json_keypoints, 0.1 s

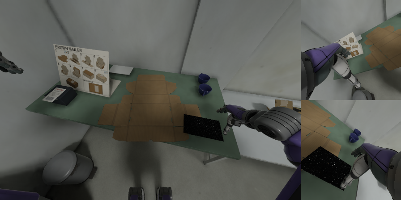R 364 -349 929, 1 0 -100, 98 -21 1, 96, tips 15 -12 123, 21 106 124, 4 106 125, -13 107 122. L 298 345 1223, 0 0 -100, -100 0 0, 96, tips 15 12 123, 21 -106 124, 4 -106 125, -13 -107 122. Base. Head 0 51. Camera 135 0 1370, 63 0 -77, 0 -100 0
{"right": {"points": [363.1, -348.9, 1048.9, 307.4, -337.0, 928.4, 420.8, -361.2, 929.4], "thumb": [15.0, -12.1, 123.1], "index": [21.1, 105.7, 124.2], "middle": [4.0, 106.3, 125.3], "ring": [-12.5, 106.8, 121.6]}, "left": {"points": [298.3, 345.1, 1343.2, 240.1, 345.4, 1223.3, 356.1, 345.4, 1223.1], "thumb": [15.0, 12.0, 123.1], "index": [21.1, -105.6, 124.2], "middle": [3.9, -106.2, 125.3], "ring": [-12.6, -106.9, 121.5]}, "base": [0.0, 0.0, 0.000], "head": [0.000, 0.884]}

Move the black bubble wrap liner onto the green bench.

{"right": {"points": [363.1, -348.9, 1030.9, 307.4, -337.1, 910.4, 420.8, -361.2, 911.4], "thumb": [14.9, -11.9, 123.1], "index": [21.1, 105.6, 124.2], "middle": [4.0, 104.3, 125.3], "ring": [-12.5, 104.8, 121.6]}, "left": {"points": [298.3, 345.1, 1343.1, 240.2, 345.5, 1223.2, 356.2, 345.4, 1223.0]}}
